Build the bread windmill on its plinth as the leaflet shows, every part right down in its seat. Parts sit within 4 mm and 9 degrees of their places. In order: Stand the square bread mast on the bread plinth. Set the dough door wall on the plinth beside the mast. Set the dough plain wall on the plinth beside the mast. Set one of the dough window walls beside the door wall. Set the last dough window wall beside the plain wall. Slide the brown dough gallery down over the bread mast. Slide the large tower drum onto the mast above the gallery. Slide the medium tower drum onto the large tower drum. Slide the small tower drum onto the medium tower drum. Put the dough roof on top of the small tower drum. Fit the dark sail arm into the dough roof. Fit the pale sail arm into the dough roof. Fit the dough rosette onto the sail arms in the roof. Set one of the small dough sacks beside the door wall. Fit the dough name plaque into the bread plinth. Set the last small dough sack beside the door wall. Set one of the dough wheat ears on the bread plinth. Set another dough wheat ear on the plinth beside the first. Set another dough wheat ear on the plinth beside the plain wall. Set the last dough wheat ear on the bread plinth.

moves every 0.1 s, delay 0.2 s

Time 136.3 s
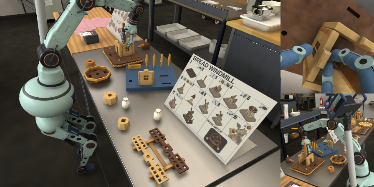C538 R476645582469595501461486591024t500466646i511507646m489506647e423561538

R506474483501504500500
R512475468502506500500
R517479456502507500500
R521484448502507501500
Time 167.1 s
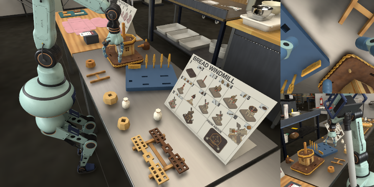C538 R463636510497600506452493588097t500443647i548528646m451528647e385539513

R492522440497498499500
R494523443
R495525445497499500500
R496525450496498499500
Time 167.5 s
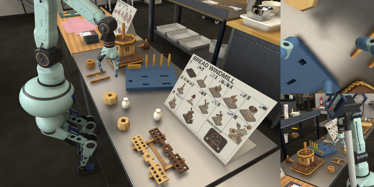C538 R459644484499600504450496587097t500443647i548528646m451528647e389539511

R498524457497498499500
R500523467
R503521476498499499500
R503515486
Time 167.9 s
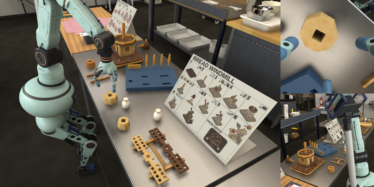C538 R457655464499600501448498586097t500443647i548528646m451528647e398542504

hold
R500501499499500500500
hold
hold
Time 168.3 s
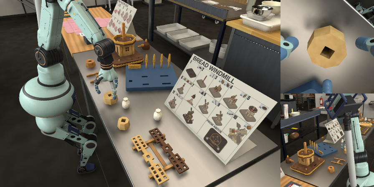C538 R458660459500600500448500585097t500443647i548528646m451528647e403544500

R501506500499500500500t500506500i495497500m504498500
R501511500
R500511500m504498500
R500509500t500504500i495497500m504498500
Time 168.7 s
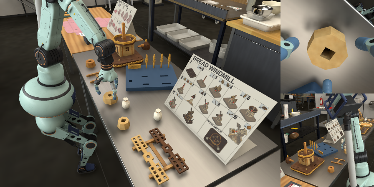C538 R458662459500600499448501585092t500446647i547527646m453527647e403544500

R500507500t500504500m504497500
R500505500t500504500i496497500m504497500
Rt500505500i496497500m504497500
Rt500505500i496498500m504498500
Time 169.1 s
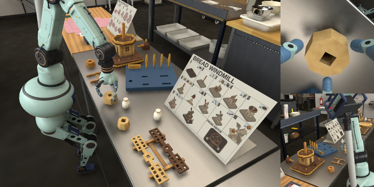C538 R458665459500600499448501585081t500452647i541524646m457525647e405545499

Rt500505500i496498500m504498500
Rt500505500i496498500m504498500
Rt500505500i499500500m504498500
Rt500505500i501501500m505497500
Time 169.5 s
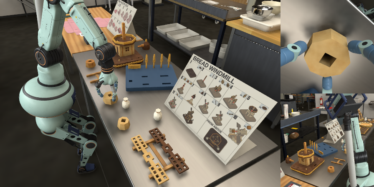C538 R458665459500600499448501585071t500457647i538522647m461522647e406546499

Rt500502499i496498499m503498499
Rt500505498i491495498m507496498
Rt500506499i489493498m509495498
Rt500506499i491495498
Rt500506499
Ri492495499
R500498500
R500495500
R500491500
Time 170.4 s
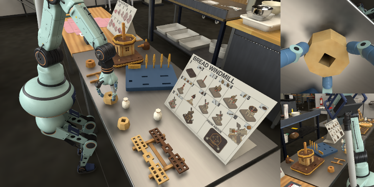C538 R458666459500600499448501585066t500460646i536520646m464521646e406546499

R500488500
R500486500
R500488500
R500493500
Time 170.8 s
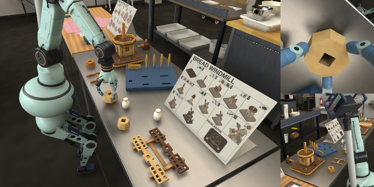C538 R458662459500600499448501585065t500460646i536520647m464521646e404545500

R500497500500499501500
hold
R500500500500500500500
R500499503
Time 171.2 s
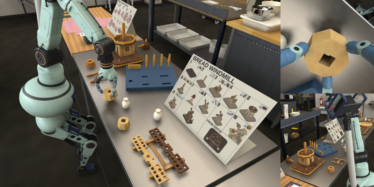C538 R458659459499600499447501585065t500460646i536520647m464521646e402544501

R498495515
R498490530
R500482542
R502476548
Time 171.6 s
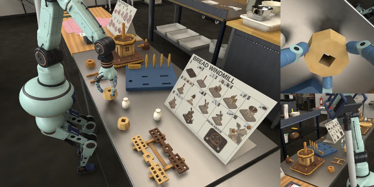C538 R458658462499600499447501585065t500460646i536520647m464521646e401543502

R504471551500501500500
R505469552
R506467552
R507467552501501500500
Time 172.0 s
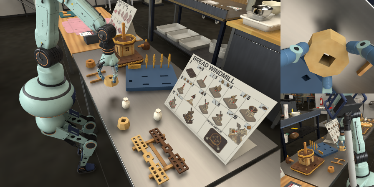C538 R459649482500600498448502585065t500460646i536520647m464521646e391540510

R507467552
R507468551501501501500m507495499
R508467551501502501500
R508467552
